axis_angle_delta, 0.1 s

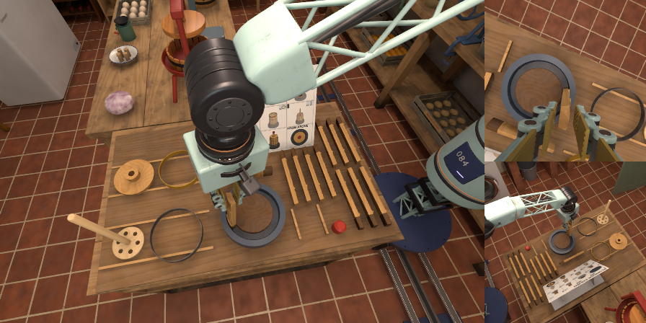R 1017 83 1064, 4 1 -100, 96 27 4, 29. Camera 1009 291 1593, -6 -50 -86, -99 16 -2

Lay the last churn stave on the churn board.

position: 0.0 0.0 0.0; gripper: 0.0
